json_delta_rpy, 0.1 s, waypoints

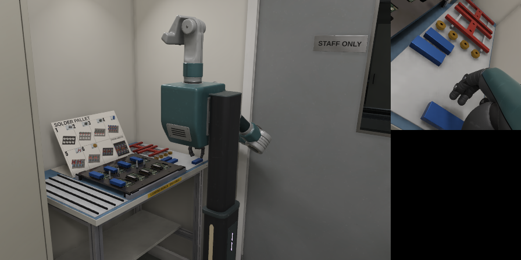R 336 -477 47, -1 0 -100, 100 0 -1, 46, tips 14 16 124, 24 77 125, 6 77 125, -10 40 66, -21 39 59. Base. Camera -653 1017 669, 54 -80 -26, -83 -56 2

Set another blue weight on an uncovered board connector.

{"arm": {"position": {"x": -0.5, "y": -4.4, "z": -6.8}, "rotation": {"roll": -0.3, "pitch": 0.0, "yaw": -0.1}, "thumb": {"thumb_x": 0.1, "thumb_y": 0.0, "thumb_z": 0.0}, "index": {"index_x": 0.0, "index_y": 0.1, "index_z": 0.0}, "middle": {"middle_x": 0.0, "middle_y": 0.1, "middle_z": 0.0}, "ring": {"ring_x": 0.0, "ring_y": 0.1, "ring_z": -0.4}, "little": {"little_x": 0.6, "little_y": 0.7, "little_z": -0.8}}, "base": {"forward": 1.0, "left": -0.3, "turn_left": 0.0}}
